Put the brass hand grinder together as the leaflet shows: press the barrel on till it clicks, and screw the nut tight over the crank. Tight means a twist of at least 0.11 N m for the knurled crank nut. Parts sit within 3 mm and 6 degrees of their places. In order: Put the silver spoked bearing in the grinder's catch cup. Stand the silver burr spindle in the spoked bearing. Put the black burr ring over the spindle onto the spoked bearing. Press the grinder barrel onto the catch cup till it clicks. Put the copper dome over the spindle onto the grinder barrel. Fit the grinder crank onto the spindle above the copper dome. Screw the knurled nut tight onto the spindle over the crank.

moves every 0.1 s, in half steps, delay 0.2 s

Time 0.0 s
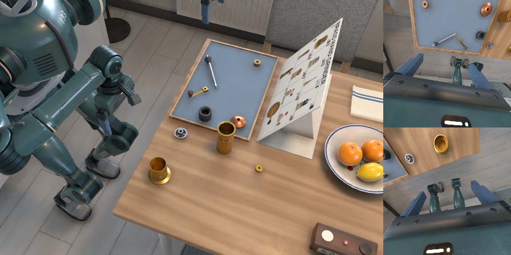C554 R448713415500600501454501411110e396675362 L516695510499600499454499411110e460644560

hold
B501498501
B504493504
B508487507
B511480511
B514474514
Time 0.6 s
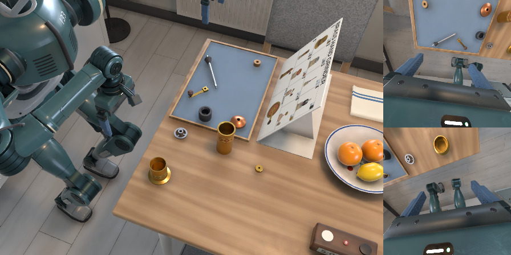C554 R448713414500600501454501411110e397675361 L516695510499600499454499411110e460644559

B517470517
B519467518
B520465519
B520465519
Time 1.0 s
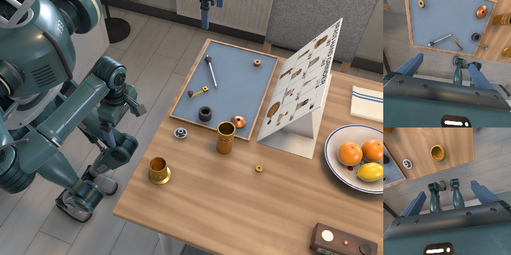C554 R452713404500600501458501409110e402675351 L515695503499600499459499409110e457644551

B519467519
B518469517
B516473515
B513478512
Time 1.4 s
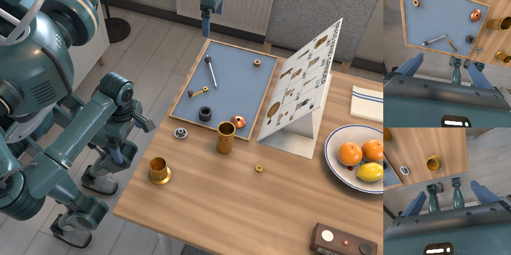C554 R457713392500600501464501407110e410675336 L515695494499600499464499407110e454644539

B509484509
B505491505
hold
hold
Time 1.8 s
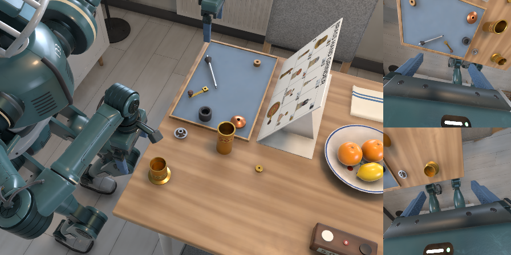C554 R461713385500600501467501406110e416675326 L515695489499600499467499406110e452644531

R485496486e479488486 B500500500
R467494468e459482471
R446490446e435488454
R429488432e418500446
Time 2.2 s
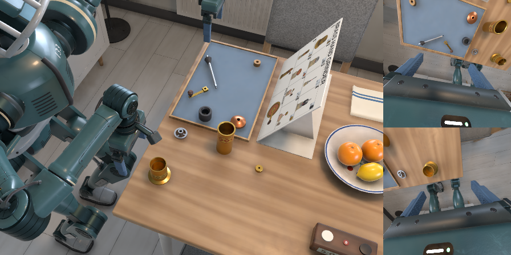C554 R459712383500600501467501406110e415674325 L515695489499600499467499406110e452644530

R422484425e406506445
R420484425
R433486434
R449490450
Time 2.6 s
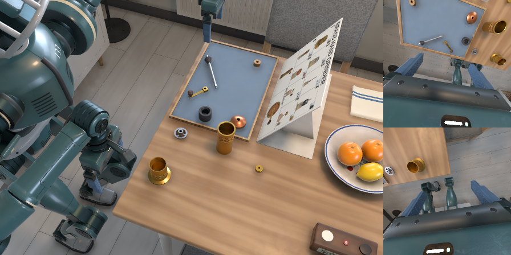C554 R444710368500600501467501406110e399674314 L515695489499600499467499406110e452644530

R469494468
R484496484
hold
R498500498
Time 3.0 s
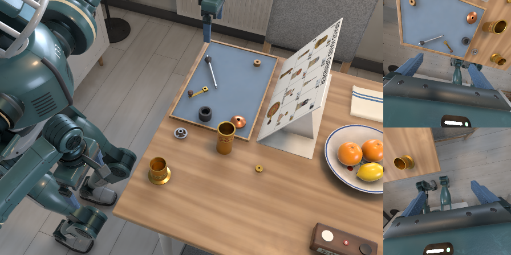C554 R435708359500600501467501406110e384676308 L515695489499600499467499406110e452644530

hold
hold
hold
L500500502
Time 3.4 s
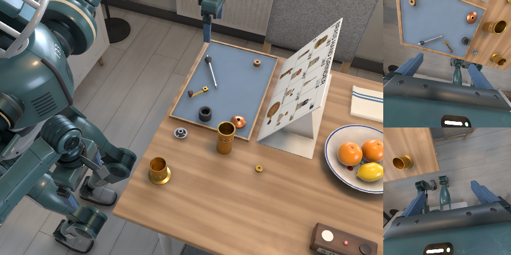C554 R434708358500600501467501406110e383676308 L515695489499600499467499406110e452644530

L501498510500496498500
L502498520498492498500
L500498532498490498500
L499498542496488496500e479504526
L498498550497484494500e472504531
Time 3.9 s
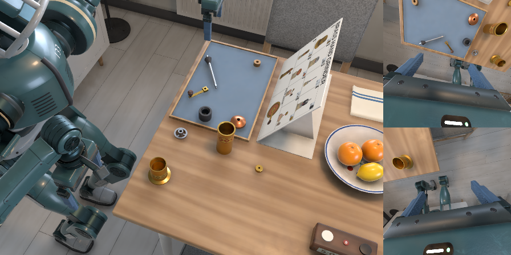C554 R434708358500600501467501406110e383676308 L515694491500600498470499404110e451645532

L497500558495480493500e470510537
L497506564494478495500e469516541
L494512568493476495500e467520545
L490518569491476495500e462526548
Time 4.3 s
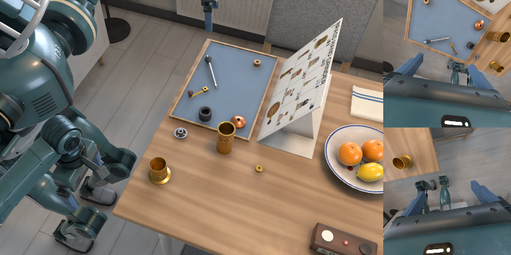C554 R434708358500600501467501406110e383676308 L515694503505600496482496402110e446646538

L486526567488476497500e462534550
L485534563486474498500e464544550
L486544555484476498500e466552549
L485554543484478500500e469560545
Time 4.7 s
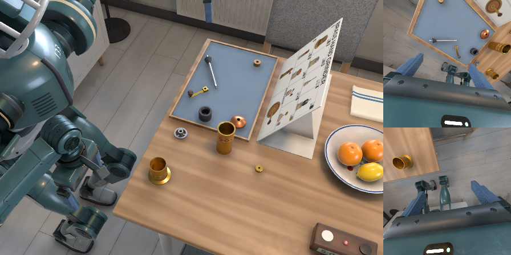C554 R434708358500600501467501406110e383676308 L512699517509599489500489401110e438652549

L485562526482480502500e475568539
L485570510479482504500e482574534
L487576490479484506500e489578527
L487578472479488510500e500582518
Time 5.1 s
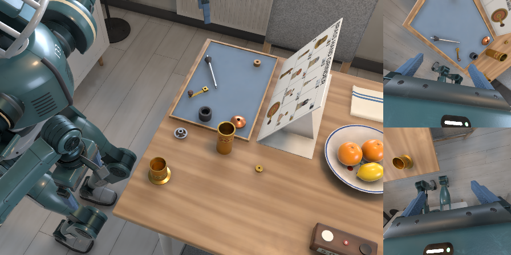C554 R434708358500600501467501406110e383676308 L509711525512597477516476404110e432665558

L487580454481492512500e511584509
L487578436482498514500
L487572418484502514500e533582490
L485566406488506517500e542576481
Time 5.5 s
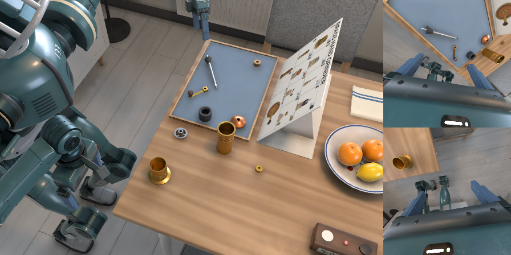C554 R434708358500600501467501406110e383677308 L506728518507593464525463411110e431682562

L484556394492510515500e552564470
L483544383496516514500e561552461
L480536379499518512500e562544455
L477524383503520506500e564530449
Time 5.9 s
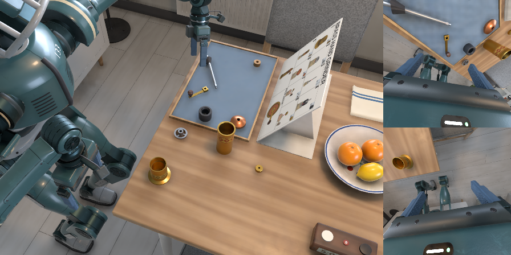C554 R434708358500600501467501406110e383676308 L503741497495590457525459412110e440698559

L474514388506522503500e562518447
L474506394510522501500e563506443
L473502402512522497500e561496439
L474498412515522494500e555486442
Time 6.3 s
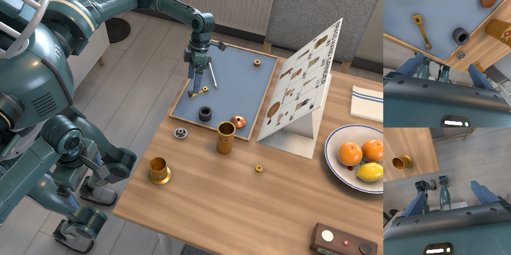C554 R434708358500600501467501406110e383676308 L498745472484591461513463408110e453705548

L474496425515520492500e551480441
L477494435517518490500e545476445
L480492445517516488500e541468444
L483492456517514488500e534464449
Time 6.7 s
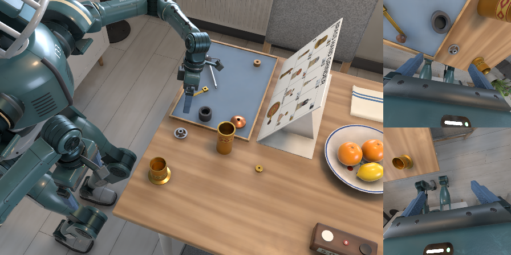C554 R434708358500600501467501406110e383676308 L493745455483595475497474404110e466702535

L486492466515514488500e527462455
L489492473515512488500e523466458
Re498496500 L492492479514508487500e520470466
L494494485511508489500e514472469
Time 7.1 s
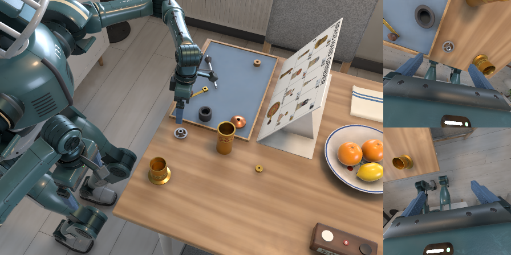C554 R434708358500600501467501406110e383676308 L490743446490599488485487402110e473695524

L497494490509506491500e509476477
L499498492507504493500e506482485
L499498494505502494500
hold
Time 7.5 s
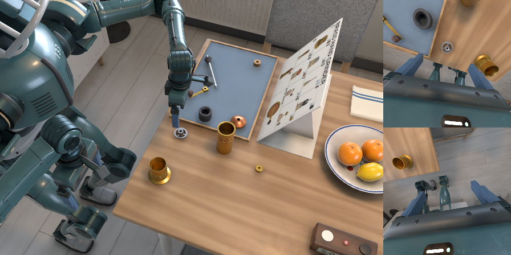C554 R434708358500600501467501406110e383676308 L489742443497600497479497402110e476689518

hold
hold
L500518502500500500495
L500534502500500500482
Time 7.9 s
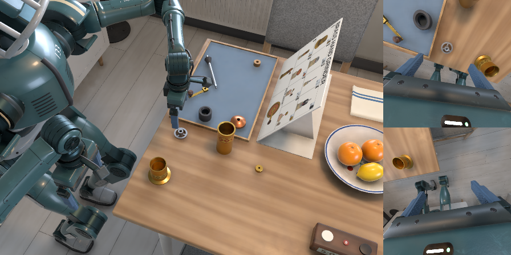C554 R434708358500600501467501406110e383676308 L489742442499600499479499402110e477688516

L500536500
L500528500500500500483
L500522500
L502518500500500500483
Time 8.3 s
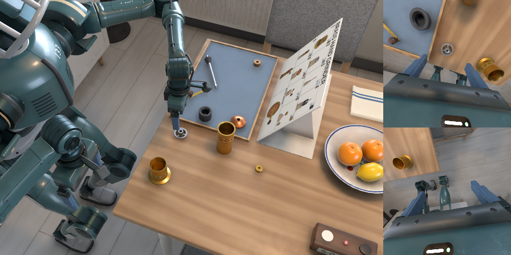C554 R434708358500600501467501406110e383676308 L488748442499600499479499402088e477690517

L502516500
L500514500502500500483
L500518500
L500522500500500498492
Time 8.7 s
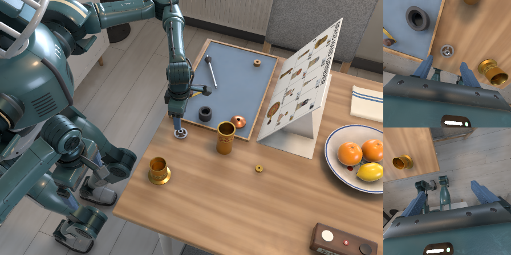C554 R434708358500600501467501406110e383676308 L489752442499600499479499402062e477692516

L500528500
L500532500
L500524500
L500512500
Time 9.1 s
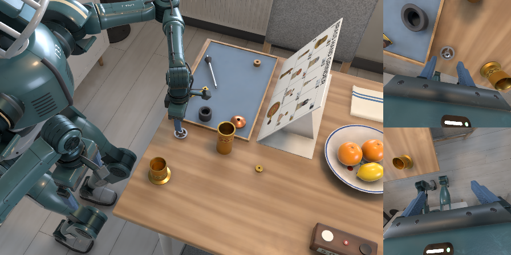C554 R434708358500600501467501406110e383676308 L489757442500600500479499402049e477694516

L500504500
L500502500
hold
hold
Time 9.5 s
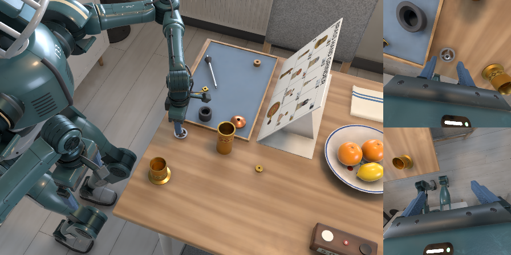C554 R434708358500600501467501406110e383676308 L489759442500600499479499402049e477696516

hold
L500516500500500502488
L498534500500500502480
L498544500e501512494
L498540500498500500490
L500528500
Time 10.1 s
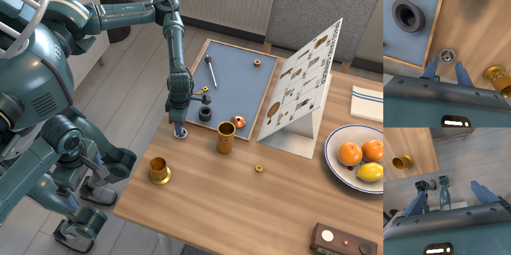C554 R434708358500600501467501406110e383676308 L489763442499600499479499402038e477698515

L500518500
hold
L500504500
hold
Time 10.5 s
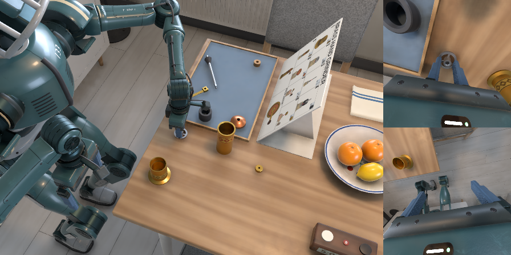C554 R434708358500600501467501406110e383676308 L488769442499600499479498402028e476700515

L500500500500500500480
hold
hold
hold
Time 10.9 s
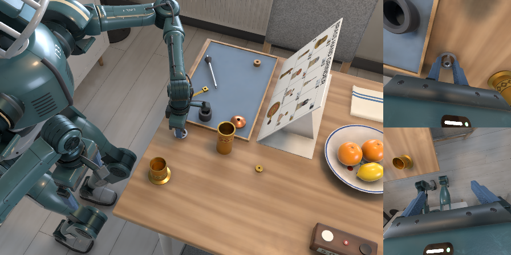C554 R434708358500600501467501406110e383676308 L488770442499600499479498402028e476700515

hold
hold
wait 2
L500478500
L500456500
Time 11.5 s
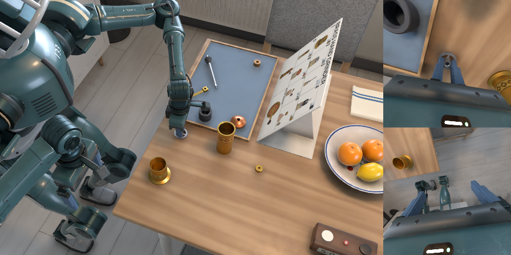C554 R434708358500600501467501406110e383676308 L488770442499600499479498402017e476700515

L500440500
L500440500
L500456500
L502476500
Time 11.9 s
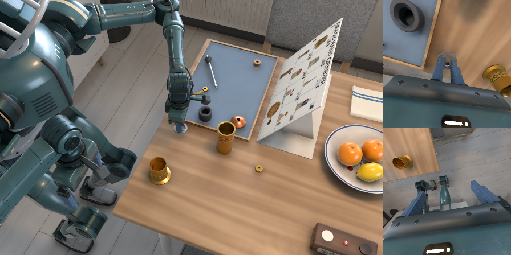C554 R434708358500600501467501406110e383676308 L488762442499600498479498402017e476697516

L500492500
hold
hold
L494486485
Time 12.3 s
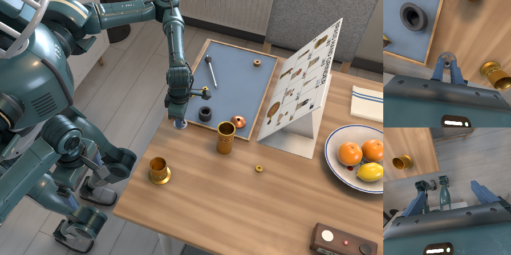C554 R434708358500600501467501406110e383676308 L488756442499600499479498402017e477695516

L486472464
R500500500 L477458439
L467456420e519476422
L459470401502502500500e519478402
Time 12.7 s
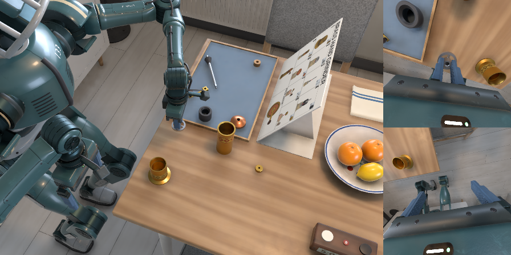C554 R434708358500600501467501406110e383676308 L487752437499600499479498402017e478694513

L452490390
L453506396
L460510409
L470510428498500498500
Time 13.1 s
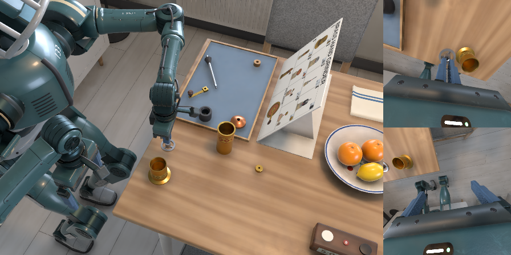C554 R434708358500600501467501406110e383676308 L478747416498600500478500402006e481690493

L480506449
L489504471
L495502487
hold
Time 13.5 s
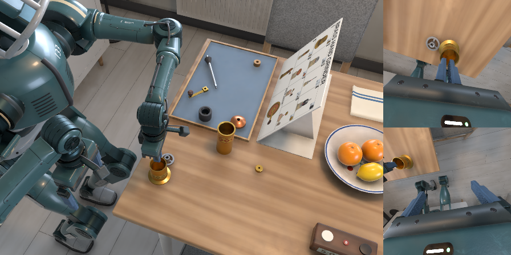C554 R434708358500600501467501406110e383676308 L472749402499600500478500402006e480692477

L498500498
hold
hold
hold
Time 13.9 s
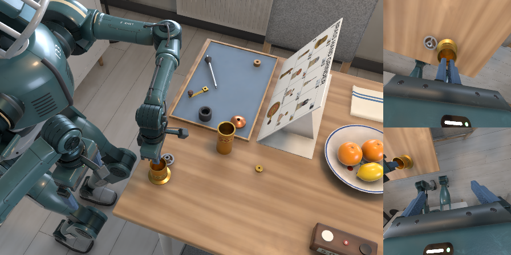C554 R434708358500600501467501406110e383676308 L471749401499600499478499402006e480692476

L503500506500512500500
L505498513500528500503
L508498519500546500500e504494521
L509498523500560502509e504492521
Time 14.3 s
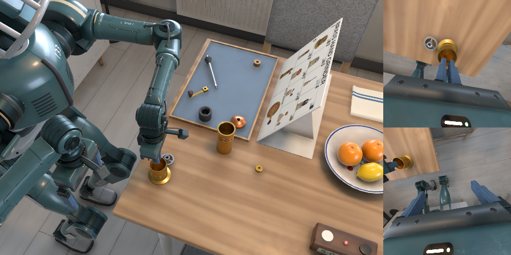C554 R434708358500600501467501406110e383676308 L472749402499600499472499404006e480692476

L511500523500570502500
L509502523500574500509
L510504521500576500500
L510504521500578500510
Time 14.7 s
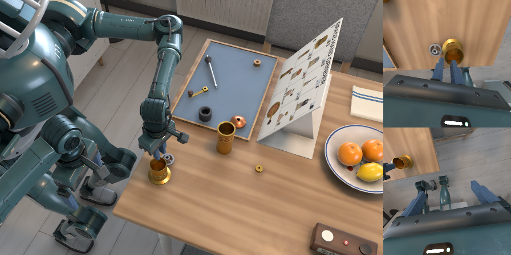C554 R434708358500600501467501406110e383676308 L474749406498600500433499426021e481691481

L510504521500576500500
L508504519500576500510e502494520
L508508519500578500500
L508512519500576500506
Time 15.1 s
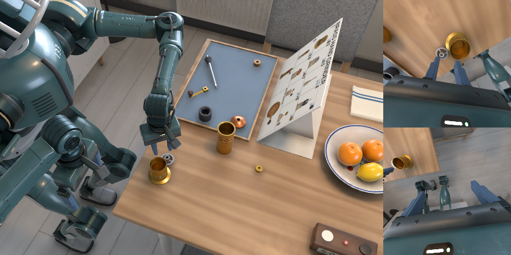C554 R434708358500600501467501406110e383676308 L476750411498600500404499473040e481692485

L508520517500570500500
L507528513500562500500
L503534506500548500500
L502534502500532500500
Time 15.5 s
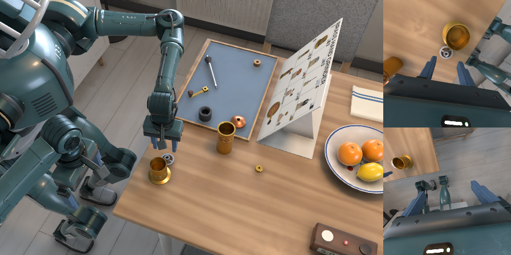C554 R434708358500600501467501406110e383676308 L477753414499600501403498525050e481693489

L500526500500518500500
L500512500
L500504500500502500500
hold
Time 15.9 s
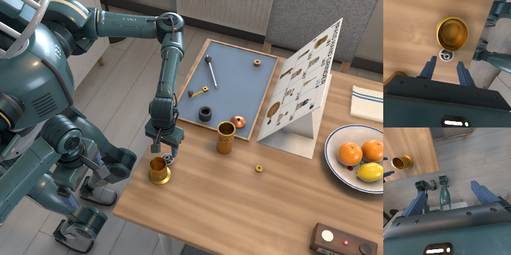C554 R434708358500600501467501406110e383676308 L477759415499600501411498545050e481696490

hold
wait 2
L500516500500500498487
L502534500500500498480
L500544500e498514496
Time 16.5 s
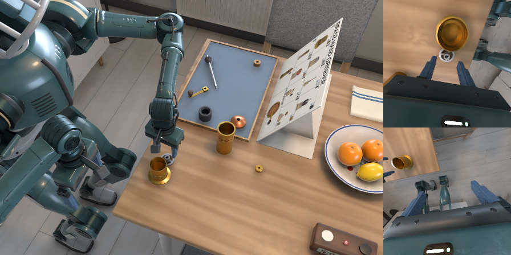C554 R434708358500600501467501406110e383676308 L477759415499600501411498546050e481696490

L500542500500500500487
L500530500
L500518500
L500508500
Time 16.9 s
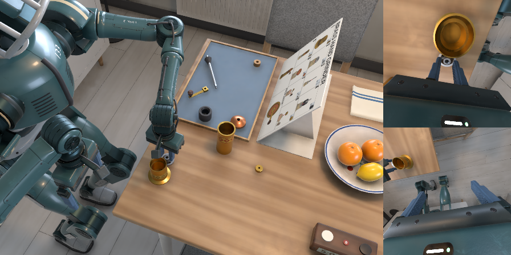C554 R434708358500600501467501406110e383676308 L478767415499600501411499546027e481699489

L500502500
hold
L500500500500500500480
L500500500
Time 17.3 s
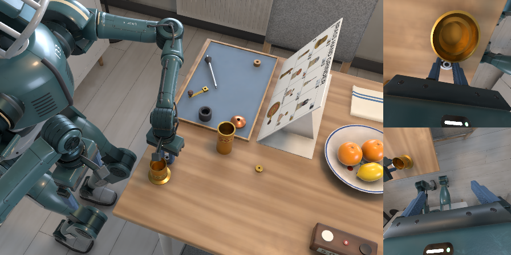C554 R434708358500600501467501406110e383676308 L478770415499600501411499546027e480701489

hold
hold
hold
hold
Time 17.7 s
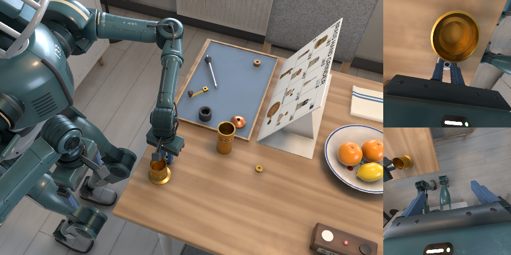C554 R434708358500600501467501406110e383676308 L478770415499600501411499546017e480701489

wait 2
L500478500
L500456500
L500440500
L500442500
L500456500
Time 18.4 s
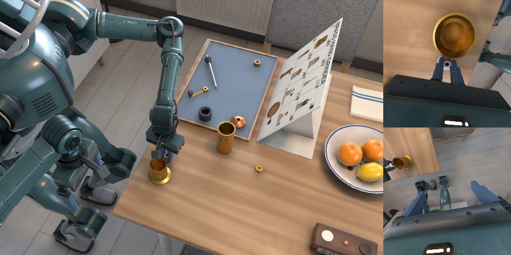C554 R434708358500600501467501406110e383676308 L478767415499600501411499546016e481699489

L500476500
hold
hold
hold
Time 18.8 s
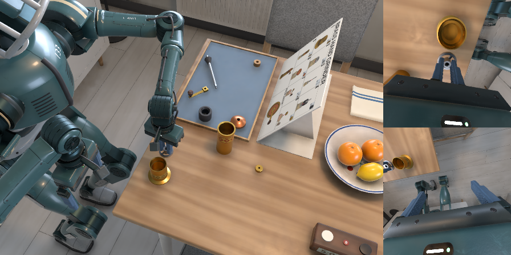C554 R434708358500600501467501406110e383676308 L477756415499600501411499546016e481695490

L505486511500498500500
L506470517500494500500
L498458498500482500500
L486458466500472500500e502474466
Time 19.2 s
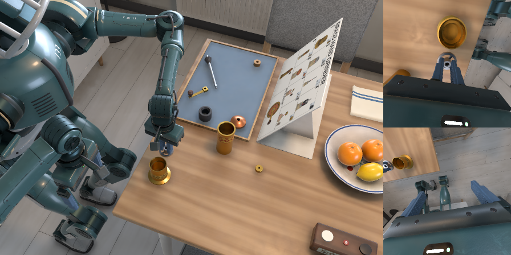C554 R434708358500600501467501406110e383676308 L478756415499600501411499546016e481694491

L475474441500472500500
L469492432500476500500
L474506445500484500500
L484508464500490500500
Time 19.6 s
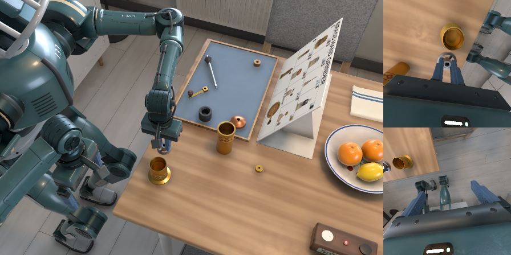C554 R434708358500600501467501406110e383676308 L476747410499600501405499530016e481690485

L492508481
L495504489
L498502496
hold
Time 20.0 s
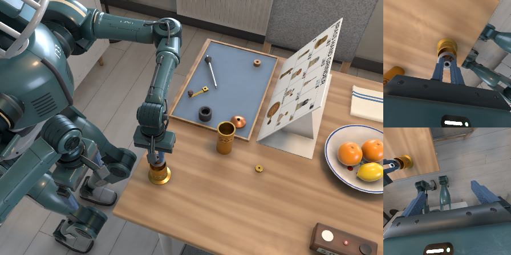C554 R434708358500600501467501406110e383676308 L472749402499600502402499522016e480691476

hold
L500500500
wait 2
L500510500
L502518498500500498500
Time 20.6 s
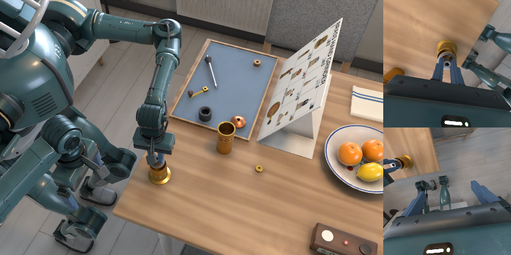C554 R434708358500600501467501406110e383676308 L471749401499600501402499522016e480691476

L502520498
L500516500
L500516500
L500516500
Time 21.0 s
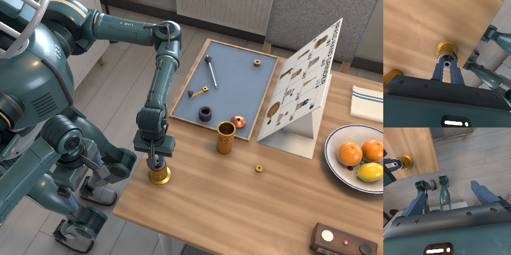C554 R434708358500600501467501406110e383676308 L472752401500600502402499522016e480693475

L500514500
L500514500
L500512500
L500510500
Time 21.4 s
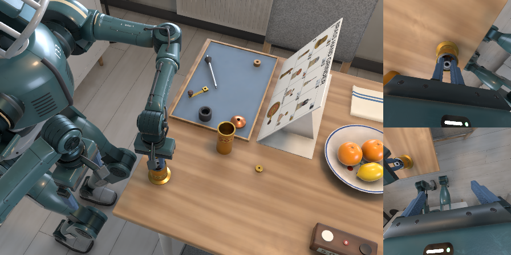C554 R434708358500600501467501406110e383676308 L472756401500600501402500522016e480694475

hold
hold
L500506500500500500515
L500506500500498500505
hold
